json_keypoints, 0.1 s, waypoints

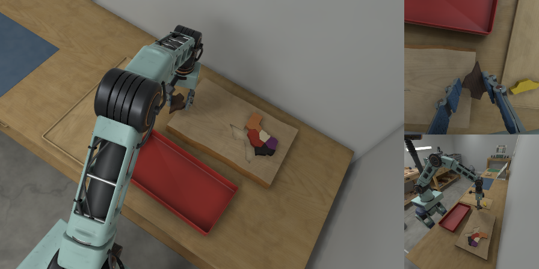R 592 139 106, 0 0 -100, -37 93 0, 47. Base. Camera 54 -160 1015, 46 16 -87, 53 -84 12
{"arm": {"points": [592.8, 138.7, 226.4, 604.8, 107.9, 106.2, 579.9, 170.3, 106.6]}, "base": [0.0, 0.0, 0.000]}

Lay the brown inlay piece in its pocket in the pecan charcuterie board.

{"arm": {"points": [605.7, 90.3, 227.6, 604.5, 61.4, 107.6, 606.0, 118.9, 107.5]}, "base": [-0.5, 0.1, 0.000]}
